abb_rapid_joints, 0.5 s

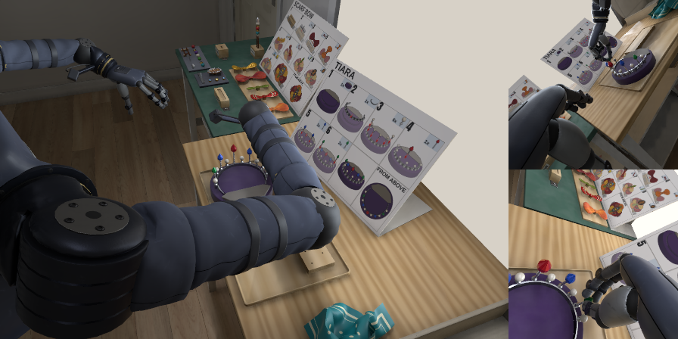R joints 64 17 -77 77 39 -59 42, 639 3 94, 3 -2 -100, 92 39 2, 2, tips 15 38 124, 24 54 125, 6 56 125, -10 40 61, -21 39 55. L joints 58 69 -72 75 142 -57 -86, 547 365 145, 15 -31 -94, -41 84 -35, 96, tips 15 12 123, 21 -106 124, 4 -106 125, -13 -107 122, -28 -104 102. Torso joints 774. Base. Camera 7 -477 738, 59 47 -66, 63 -78 1
T_ROB_R: MoveAbsJ [63.9,16.6,-77.0,76.8,39.1,-59.2,41.6], vmax, fine, tool0;
T_ROB_R: g_MoveTo 2.0;
T_ROB_R: Set_thumb [15.2,38.4,124.0];
T_ROB_R: Set_index [23.9,54.4,124.9];
T_ROB_R: Set_middle [5.9,56.4,125.4];
T_ROB_R: Set_ring [-9.9,40.2,60.9];
T_ROB_R: Set_little [-20.6,39.5,55.2];
T_ROB_L: MoveAbsJ [58.0,68.9,-71.8,74.5,142.4,-56.9,-86.0], vmax, fine, tool0;
T_ROB_L: g_MoveTo 96.0;
T_ROB_L: Set_thumb [15.0,12.0,123.1];
T_ROB_L: Set_index [21.1,-105.7,124.2];
T_ROB_L: Set_middle [4.0,-106.2,125.3];
T_ROB_L: Set_ring [-12.6,-106.9,121.5];
T_ROB_L: Set_little [-28.2,-104.4,102.2];
Set_torso [773.5];
Set_base [0.0,0.0,0.0];

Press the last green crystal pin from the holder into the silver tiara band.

T_ROB_R: MoveAbsJ [63.2,16.3,-77.2,75.5,38.7,-58.1,41.3], vmax, fine, tool0;
T_ROB_R: g_MoveTo 0.0;
T_ROB_R: Set_thumb [16.2,44.3,122.1];
T_ROB_R: Set_index [22.9,52.4,123.9];
T_ROB_R: Set_middle [6.0,51.5,123.4];
T_ROB_R: Set_ring [-9.9,41.1,58.9];
T_ROB_R: Set_little [-20.6,40.5,53.2];
T_ROB_L: MoveAbsJ [58.0,68.7,-71.8,74.2,142.3,-57.0,-86.0], vmax, fine, tool0;
T_ROB_L: Set_thumb [15.0,11.9,123.1];
